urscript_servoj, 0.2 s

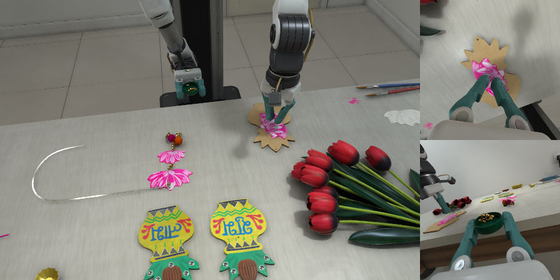R joints -3 99 16 94 -4 -113 -17, 472 -69 769, 99 1 17, 1 -100 0, 41. L joints -2 77 7 49 -4 49 -36, 622 110 789, 9 -8 -99, -67 -74 0, 4. Torso joints 662. Camera 1174 -99 1311, -69 7 -72, 14 99 -3
servoj([-0.0464, 1.7262, 0.2805, 1.6490, -0.0621, -1.9740, -0.2951]) # right
rq_move(110) # right
servoj([-0.0411, 1.3510, 0.1288, 0.8478, -0.0750, 0.8487, -0.6218]) # left
rq_move(241) # left
set_torso([0.662])

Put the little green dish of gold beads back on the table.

rq_move(130) # right
rq_move(230) # left
